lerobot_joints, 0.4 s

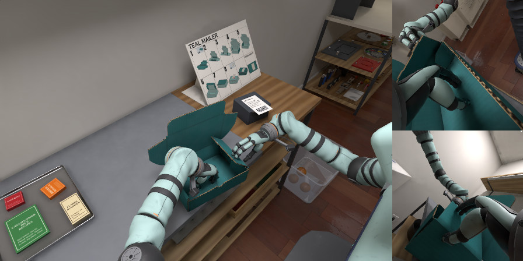R joints 20 36 -3 104 132 -76 -42, 455 -154 943, 17 70 -69, 15 67 72, 58, tips 13 4 104, 18 75 105, 4 74 105. L joints 76 30 -68 79 113 -67 -31, 501 -35 867, 11 2 -99, 22 98 4, 36, tips 13 -15 104, 18 -63 105, 4 -63 105. Torso joints 234. Base. Camera 170 332 1575, 52 -51 -68, -70 -72 0
{"right_j1.pos": 20.3, "right_j2.pos": 36.3, "right_j3.pos": -3.0, "right_j4.pos": 103.6, "right_j5.pos": 132.2, "right_j6.pos": -76.3, "right_j7.pos": -42.2, "right_grip.pos": 72, "right_thumb_x.pos": 13.1, "right_thumb_y.pos": 3.8, "right_thumb_z.pos": 104.4, "right_index_x.pos": 17.5, "right_index_y.pos": 74.7, "right_index_z.pos": 105.3, "right_middle_x.pos": 3.5, "right_middle_y.pos": 74.1, "right_middle_z.pos": 104.7, "left_j1.pos": 75.9, "left_j2.pos": 30.2, "left_j3.pos": -67.9, "left_j4.pos": 79.2, "left_j5.pos": 113.0, "left_j6.pos": -67.3, "left_j7.pos": -30.7, "left_grip.pos": 44, "left_thumb_x.pos": 12.8, "left_thumb_y.pos": -14.7, "left_thumb_z.pos": 104.0, "left_index_x.pos": 17.7, "left_index_y.pos": -63.4, "left_index_z.pos": 105.4, "left_middle_x.pos": 3.8, "left_middle_y.pos": -62.9, "left_middle_z.pos": 105.1, "t1.pos": 234.4, "forward.pos": 0.0, "left.pos": 0.0, "turn_left.pos": 0.0}

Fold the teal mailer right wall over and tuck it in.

{"right_j1.pos": 20.9, "right_j2.pos": 34.9, "right_j3.pos": -4.3, "right_j4.pos": 102.5, "right_j5.pos": 130.4, "right_j6.pos": -75.8, "right_j7.pos": -42.8, "right_grip.pos": 73, "right_thumb_x.pos": 13.1, "right_thumb_y.pos": 3.9, "right_thumb_z.pos": 104.4, "right_index_x.pos": 17.7, "right_index_y.pos": 74.6, "right_index_z.pos": 105.3, "right_middle_x.pos": 3.5, "right_middle_y.pos": 75.0, "right_middle_z.pos": 104.9, "left_j1.pos": 75.8, "left_j2.pos": 29.8, "left_j3.pos": -68.3, "left_j4.pos": 78.8, "left_j5.pos": 112.5, "left_j6.pos": -67.3, "left_j7.pos": -30.8, "left_grip.pos": 48, "left_thumb_x.pos": 12.3, "left_thumb_y.pos": -14.3, "left_thumb_z.pos": 104.1, "left_index_x.pos": 18.8, "left_index_y.pos": -69.2, "left_index_z.pos": 106.0, "left_middle_x.pos": 3.9, "left_middle_y.pos": -62.6, "left_middle_z.pos": 104.7, "t1.pos": 234.0, "forward.pos": 0.0, "left.pos": 0.0, "turn_left.pos": 0.0}
